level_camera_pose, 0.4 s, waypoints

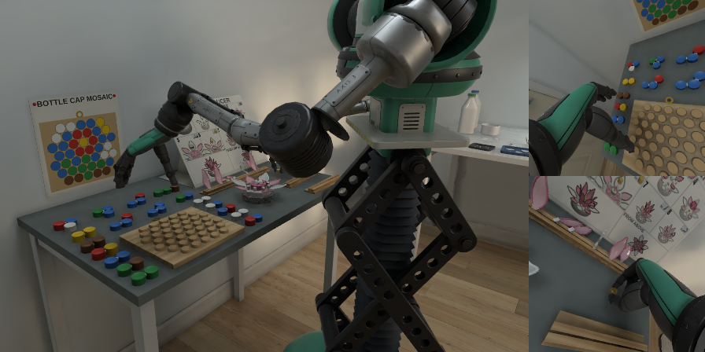R 55 444 1379, -1 100 0, -76 -1 65, 3, tips 15 33 124, 16 59 125, 7 45 67, -10 41 59, -22 40 54. L -270 310 868, 0 100 0, 100 0 0, 96, tips 15 12 123, 21 -106 124, 4 -106 125, -13 -107 122, -28 -104 102. Base. Camera 476, 0 32 95, 100 -1 0
R514611595499600500424499565003t500500500i500500500m500500500r500500500l500500500 L433578467500600500600500500096t500500500i500500500m500500500r500500500l500500500 B500500500

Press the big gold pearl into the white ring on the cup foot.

R503593566499600500439499579001t501506498i501494498l500500501
